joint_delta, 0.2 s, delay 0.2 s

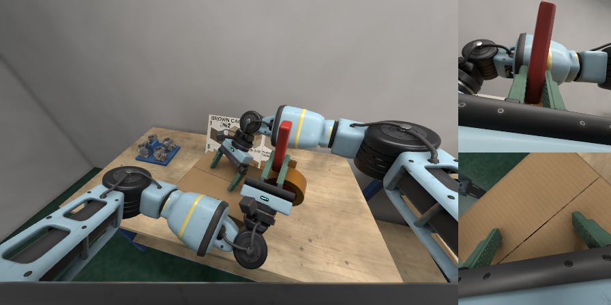R joints 100 16 -100 75 -53 68 -75, 460 26 1024, -32 49 -81, 84 55 0, 110. L joints 81 3 -107 113 -57 -92 -79, 387 -125 1179, 76 -38 52, -47 -88 4, 22. Torso joints 506. Base. Head 0 41. Camera 112 -1 1439, 75 0 -66, 0 -100 0

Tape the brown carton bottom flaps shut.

R497493496493497505496501 L542508531537544508461478 B500500500
